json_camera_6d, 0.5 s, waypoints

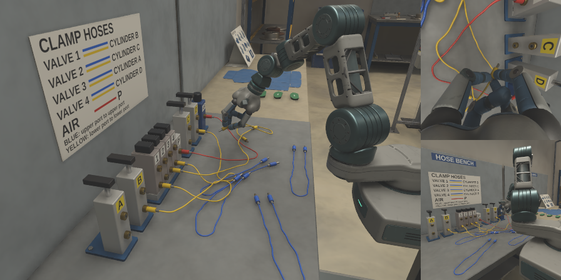R 76 -61 1164, -49 71 50, -35 -69 64, 3, tips 0 -12 157, 20 0 158, 0 10 158, 23 0 99. Base. Camera 606, -1 -89 -46
{"arm": {"position": [0.076, -0.061, 1.164], "rotation": [-0.800, -0.137, -0.584, -0.347, -0.688, 0.637], "gripper": 0.003, "thumb": [0.000, -0.012, 0.157], "index": [0.020, 0.000, 0.158], "middle": [0.000, 0.010, 0.158], "ring": [0.023, 0.000, 0.099]}, "base": [0.000, 0.000, 0.000]}

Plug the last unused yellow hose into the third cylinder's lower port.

{"arm": {"position": [0.037, -0.010, 1.143], "rotation": [-0.702, -0.689, -0.180, 0.237, -0.464, 0.854], "gripper": 0.000, "thumb": [0.000, -0.005, 0.153], "index": [0.018, 0.000, 0.157], "middle": [0.000, 0.000, 0.153], "ring": [0.023, 0.000, 0.099]}, "base": [0.000, 0.000, 0.000]}
